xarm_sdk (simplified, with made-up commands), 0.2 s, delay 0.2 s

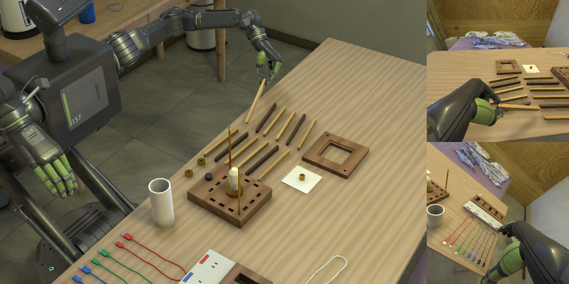R 367 -325 307, 0 0 -100, 100 0 0, 96, tips 15 -12 123, 21 106 124, 4 106 125, -13 107 122, -28 104 102. L 393 516 114, 12 -57 -81, -98 -21 0, 0, tips 16 -38 124, 18 -55 125, 6 -45 63, -10 -43 56, -22 -42 51. Base. Camera 1195 -809 1128, -47 61 -64, 80 59 -3
right.set_servo_cartesian([366.7, -324.8, 307.2, 180.0, -0.1, 89.9])
right.set_gripper_position(850)
right.move_thumb(15.0, -12.0, 123.1)
right.move_index(21.1, 105.6, 124.2)
right.move_middle(4.0, 106.2, 125.3)
right.move_ring(-12.5, 106.7, 121.6)
right.move_little(-28.1, 104.4, 102.2)
left.set_servo_cartesian([393.3, 515.6, 113.8, -179.9, -35.9, -77.8])
left.set_gripper_position(0)
left.move_thumb(16.2, -38.4, 124.2)
left.move_index(17.6, -55.5, 125.3)
left.move_middle(6.1, -45.0, 62.7)
left.move_ring(-10.5, -42.5, 56.1)
left.move_little(-22.0, -42.2, 51.2)
base.move(0.0, 0.0, 0.0)

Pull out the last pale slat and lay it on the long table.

right.set_servo_cartesian([366.7, -324.8, 307.5, 180.0, -0.1, 89.9])
left.set_servo_cartesian([386.5, 525.3, 82.4, -180.1, -36.7, -78.0])
left.move_thumb(19.5, -55.3, 118.0)
left.move_index(19.2, -39.7, 118.6)
left.move_middle(6.1, -45.1, 63.3)
left.move_ring(-10.7, -42.8, 55.7)
left.move_little(-21.5, -41.9, 51.3)
